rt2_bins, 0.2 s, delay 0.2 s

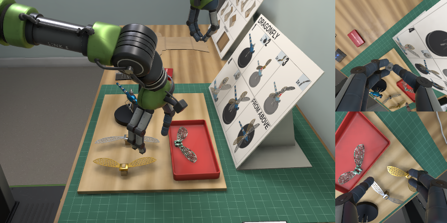R 556 -253 94, -9 -8 -99, -65 -75 12, 75, tips 0 -46 146, 12 46 147, -12 45 147. L 714 103 210, 0 0 -100, 73 -69 0, 5, tips 0 11 144, 12 -13 146, -12 -9 145. Base. Camera 569 -835 544, 3 84 -54, 100 -4 0

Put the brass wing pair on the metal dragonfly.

0 120 124 127 132 126 151 174 128 134 128 128 122 128 128 122 128 128 128 128 128 128 128 254 128 128 128 128 128 128 128 128 128 128 128 128
